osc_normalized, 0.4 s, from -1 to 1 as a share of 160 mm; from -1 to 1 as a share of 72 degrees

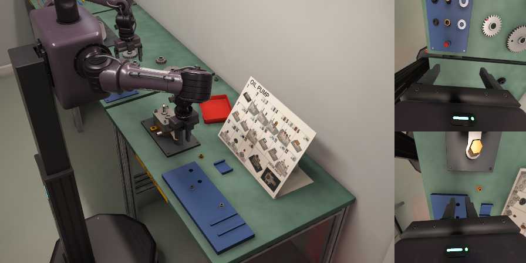R 364 -199 105, -1 0 -100, 99 13 -1, 24. L 371 355 170, 0 0 -100, 100 1 0, 98. Base. Camera -247 -1406 1256, 37 68 -63, 87 -49 0

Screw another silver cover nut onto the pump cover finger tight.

[0.000, -0.592, -0.098, -0.001, 0.000, 0.358, 0.52, -0.001, -0.004, 0.001, 0.000, 0.000, 0.000, -0.77, 0.000, 0.000, 0.000]
